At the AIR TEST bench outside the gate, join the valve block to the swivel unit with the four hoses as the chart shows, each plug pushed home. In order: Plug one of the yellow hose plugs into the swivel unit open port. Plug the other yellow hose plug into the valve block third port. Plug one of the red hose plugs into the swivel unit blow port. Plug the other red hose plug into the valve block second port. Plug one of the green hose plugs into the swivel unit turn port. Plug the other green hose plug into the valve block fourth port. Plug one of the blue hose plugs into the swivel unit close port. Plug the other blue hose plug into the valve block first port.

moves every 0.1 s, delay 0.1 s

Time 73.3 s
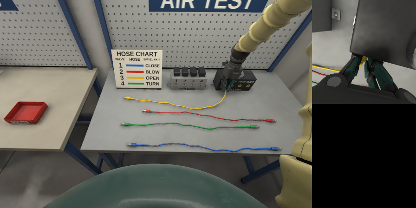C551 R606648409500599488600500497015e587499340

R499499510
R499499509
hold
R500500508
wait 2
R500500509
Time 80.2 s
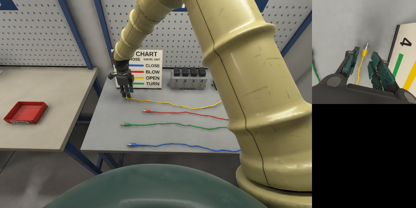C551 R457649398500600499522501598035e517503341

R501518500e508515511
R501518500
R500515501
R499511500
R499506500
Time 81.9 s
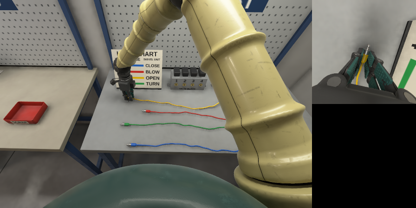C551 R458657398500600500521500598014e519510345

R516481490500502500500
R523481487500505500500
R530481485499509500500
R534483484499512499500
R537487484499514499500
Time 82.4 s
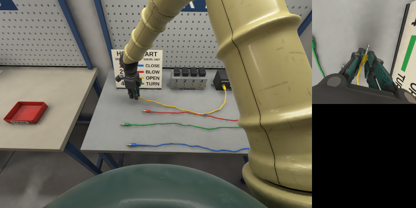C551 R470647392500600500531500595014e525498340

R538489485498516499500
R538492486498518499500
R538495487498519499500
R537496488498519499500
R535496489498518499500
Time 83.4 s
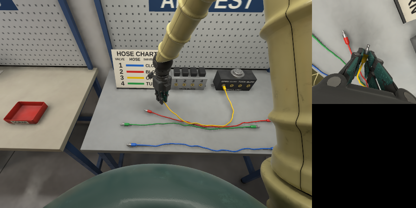C551 R507641380501600496581501559014e540481329

R537501497498519499500
R537501499499518499500
R539502501499518499500
R540503505499518499500
R541505509499517499500
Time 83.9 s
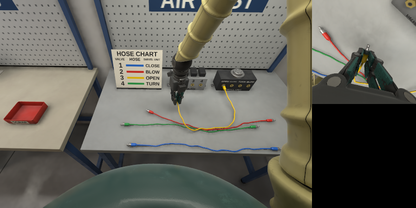C551 R529642379500600493597502524014e549479329

R539506512499516498500
R538506516499514498500
R534506523500510499500
R531507528500506500500
R525508530500503500500
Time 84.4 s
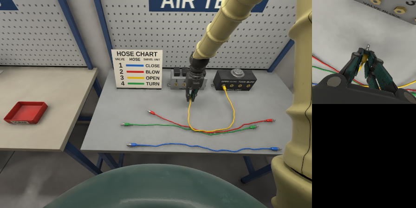C551 R550645389499600492600501499014e560483333

R517507530
R509504527
R505502522
R503501515
R501501509
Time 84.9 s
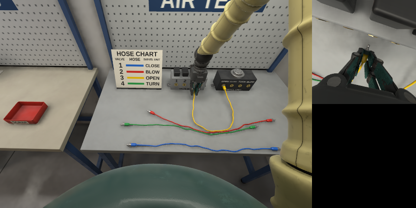C551 R557648403499600491600501497014e565492339

hold
R499500501
hold
hold
R500500500501500500500
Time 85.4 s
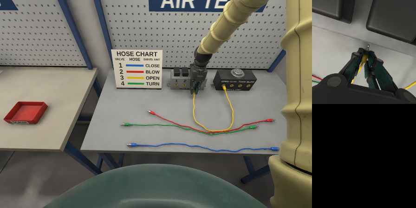C551 R557648405499600492600501497014e565493340

R499500501502500500500
R499499502504500499500
R499499503505500499500
R499499503504500500500
R499500502503500500500
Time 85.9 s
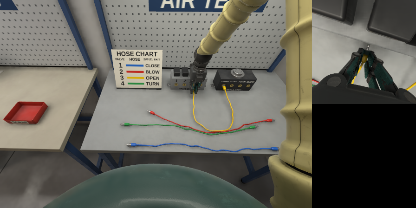C551 R557648406500600498600500497014e564492339

R500500501
hold
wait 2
R500499500
R500498501
R500498502
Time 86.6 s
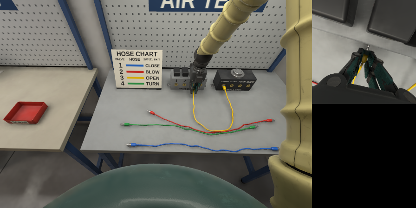C551 R557648406500600499600500497014e564491339

R500499502
R500500503
R500499504
R500499505
R499500505
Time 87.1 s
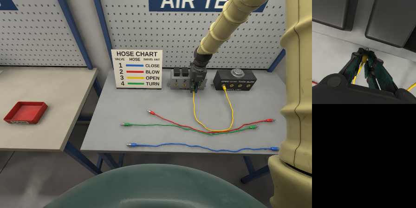C551 R557648407500600499600500497014e564492339

hold
hold
hold
R499499502
R499499504
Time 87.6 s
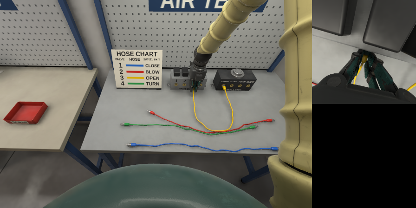C551 R557648409500600499600500497014e564492340

R499499505
R499499506
R500499508
R500500509502500500500
R500500510
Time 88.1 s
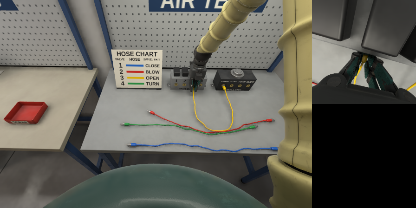C551 R557648410500600498600500497014e564493340

R499500509
R499500508502500500500
R499500509
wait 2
R499500507
R499500504
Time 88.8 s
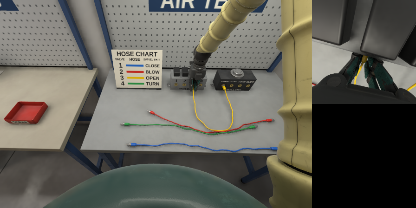C551 R557648411500600499600500497014e564494341

R499500502
R499499500
R499499499
R498499497500499500500
hold
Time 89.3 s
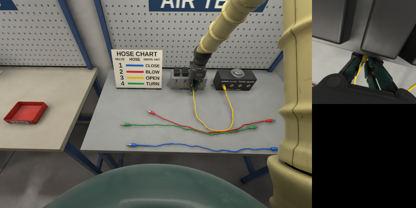C551 R557648410500600500600500497014e564493340

hold
R499499499
R499499500500500500520
hold
hold
R500500500
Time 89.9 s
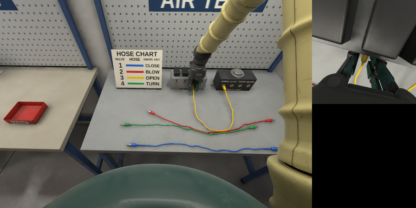C551 R557648410500600500600500497034e563493340

hold
hold
R500496499
R501490498
R502482494
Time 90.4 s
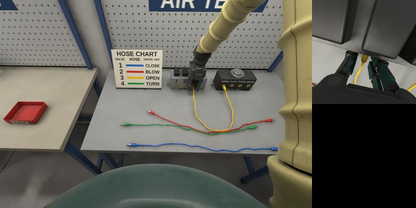C551 R557647410500600500600500497035e564493340

R504475489
R512470481500502500500
R521470474499504500500
R530476471499509500500
R536483471500513500500
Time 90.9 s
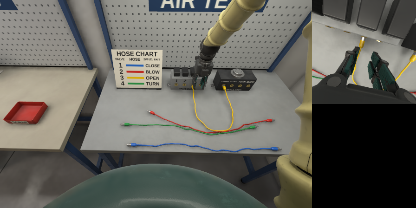C551 R562635403500600500600500494035e567481330

R539490474500516500500
R539493477499518500500
R537496479499518500500
R535497480499518500500
R533498482500518500500
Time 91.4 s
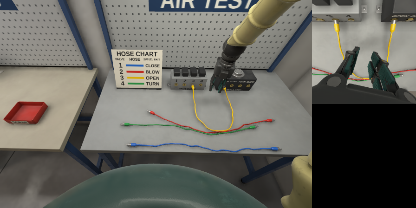C551 R582629389500600500594500465035e575473320

R533498483500518499500
R533498484499518499500
R532498486499518499500
R532500485500518500500
R532502484500518500500
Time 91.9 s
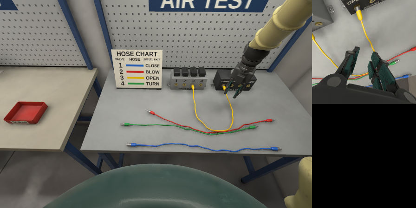C551 R600628380500600500577500436035e580470316

R533503483500518499500
R532503485500517499500
R533503486500518500500
R534504485500518500500
R537506483500518499500
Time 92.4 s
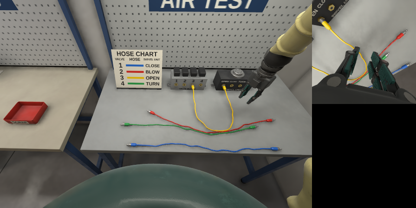C551 R618629372499600500551501414035e587471314

R538507483499518499500
R540509483499518500500
R541512483500516500500
R543516484500514499500e529513500
R540519486500511499500
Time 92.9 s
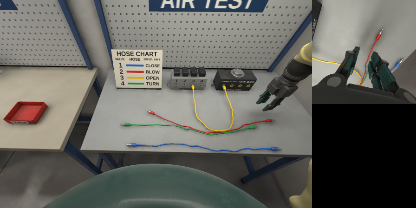C551 R640634362499600500520500402035e598475314

R530521489500506499500
R519520492
R510515496
R503511498
R500505499
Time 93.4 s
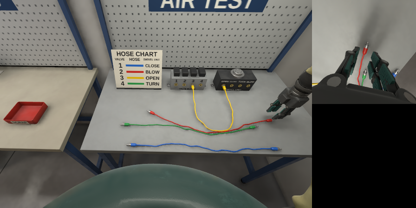C551 R654644357500600500510500401035e610483315

hold
R499499500
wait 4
R499499500
hold
R499499500
hold
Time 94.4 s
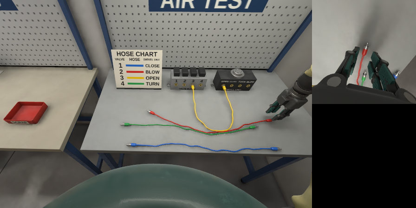C551 R654646357500600500510500401035e610484315

hold
R500502500
R500505500
R499509499
R498512499
R498515499
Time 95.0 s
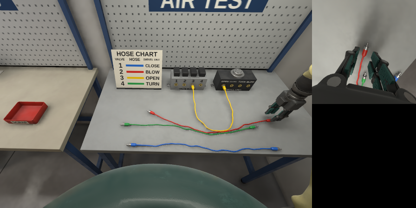C551 R654649357500600500510500401035e611485316

R499517499
R499517499
R499515499
R500510500501501500500
R500506500
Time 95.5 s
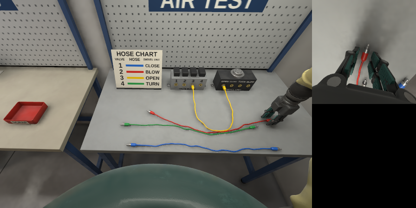C551 R653658357500600500510500401035e614491320

R499502500500500500500
R499500500
hold
R499500499500500500472
hold
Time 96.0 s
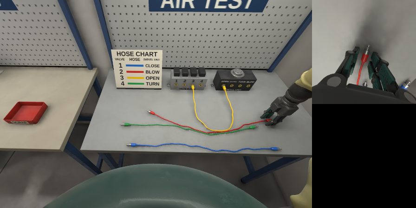C551 R654659357500600500510500400035e616493320

hold
hold
hold
R500499500
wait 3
R499497500
R499494501
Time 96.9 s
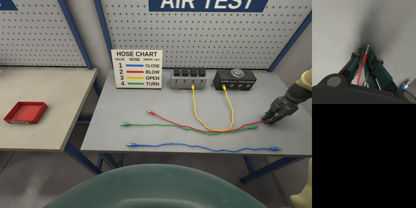C551 R654659357500600500510500400014e615493320

R498489503500498500500
R497485505500495500500
R496484509500491500500
R495486512500487500500
R495489515500484500500
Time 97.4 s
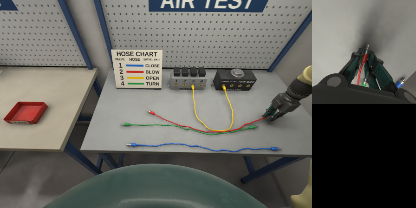C551 R653653359500600500517500401014e613489318

R495492516500483500500
R495493515500483500500
R495495515500482500500
R495496515500482500500
R496497515500483500500
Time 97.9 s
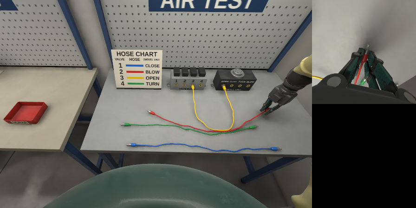C551 R650649367500600500547500412014e613488318

R496498514501483500500
R497498513501483500500
R497498513500482500500
R496498514500482500500
R496499514500483500500
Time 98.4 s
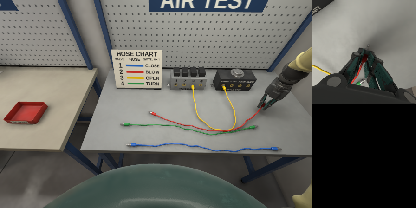C551 R648648375500600500573500432014e615489318

R496499514500483500500
R497499513500482500500
R497499514501482500500
R497499516501483500500
R497500517500483500500
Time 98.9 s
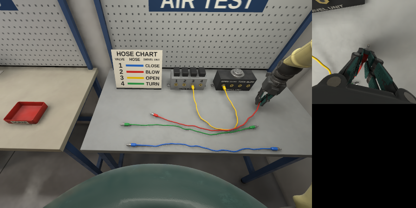C551 R647647382500600500591500459014e619492317

R498500518500482500500
R497499520500482500500
R497500521500484500500
R497501522501487500500
R498501522501492500500
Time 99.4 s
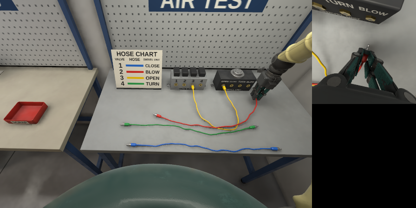C551 R646648393500600499600500491014e622498320

R499501519
R498500514
R498500509
hold
hold
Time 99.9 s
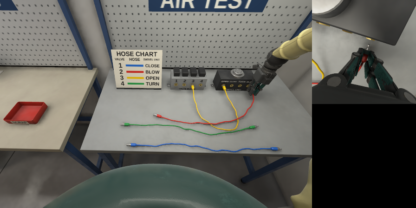C551 R645648402500600500600500498014e622502323

hold
hold
R499499502
R498499504
R499500505
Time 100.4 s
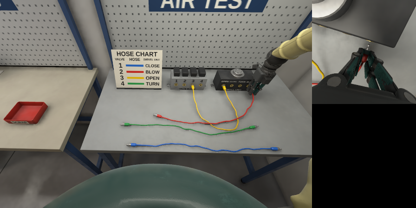C551 R645648403500600500600500497014e622502323

R499500504
R499500503
R500500502
R500500503
R499499503
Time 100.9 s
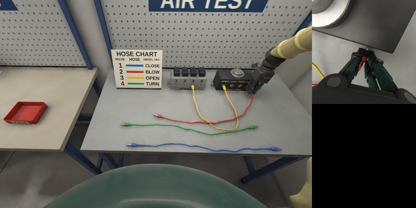C551 R645649405500600500600500497014e621504325

R499499504
R499501504
hold
hold
R500500502
R500500503
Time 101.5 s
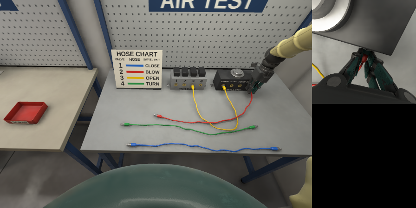C551 R645648406500600500600500497014e621504326

R499500504
R499500505
R499500507
R499501508
R499501509
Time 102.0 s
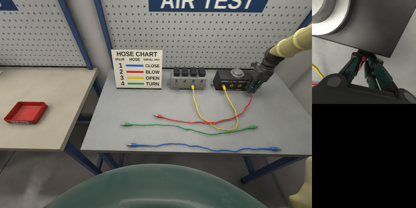C551 R645648407500600500600500497014e621505327

R499501510
R500501510
R500501509502500499500
R500501510
R500501511
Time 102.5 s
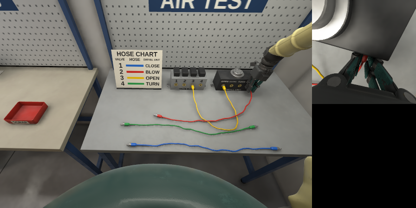C551 R645648409500600499600500497014e621506328

hold
hold
hold
R499501507
R499501505
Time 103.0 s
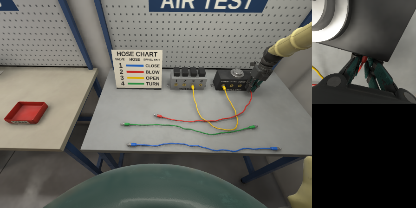C551 R645648409500600499600500497015e620506328

R499500502
R499500500
R499500499500499500500
R499500498
hold
hold
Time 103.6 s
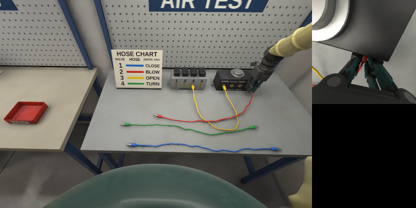C551 R645648408500600500600500498015e620505327

hold
R499500499
R499500501500500500520
hold
hold
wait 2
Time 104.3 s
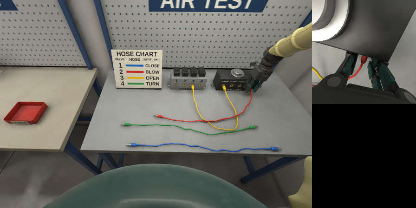C551 R645649408500600500600500498035e620505327

hold
R499495499
R499490498
R497482495
R492475490
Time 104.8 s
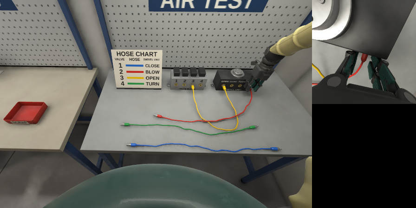C551 R645646408500600500600500498035e620504326

R481472483
R469473478499499500500e488469482
R461479477499496500500
R458485478499493500500
R455490480499490500500
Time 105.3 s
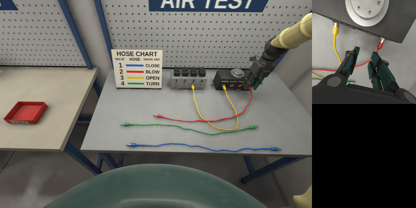C551 R631633398501600500600499502035e615489318

R452491482500488501500
R450492482500486501500
R449493482499485500500
R450496484499484500500
R450499485499484501500
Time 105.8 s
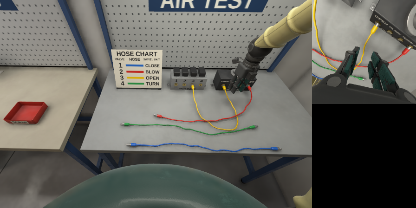C551 R605629388501600500597499526035e603478314

R450499485499483501500
R451499485500482500500
R450500486500482500500
R449501487499482501500
R451501488499482501500
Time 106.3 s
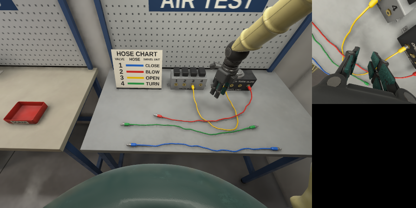C551 R578629381501600500583499556035e592472314

R452503488500482501500
R450504488500482500500
R449504488500482500500e479500507
R450505488500483501500
R452506488500484501500
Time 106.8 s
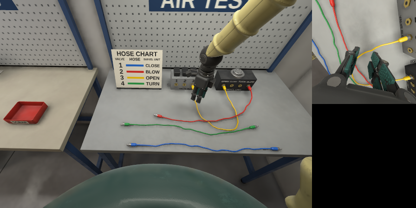C551 R554630375501600500562499578035e579471317

R451507488500485501500
R450507488500486500500
R450509489499488500500
R452512489499489501500
R455515490500491501500
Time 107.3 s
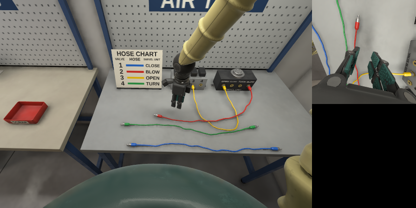C551 R525635368501600500537500593035e562472321

R458517491500494501500
R465518492
R475518495
R486515498
R494511499
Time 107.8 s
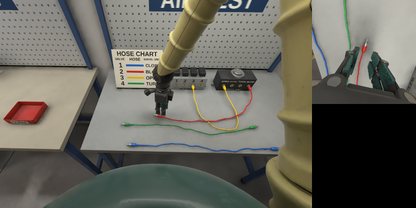C551 R506645364501600499530500595035e544478327

R498505499
hold
hold
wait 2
R500500500
R501500500
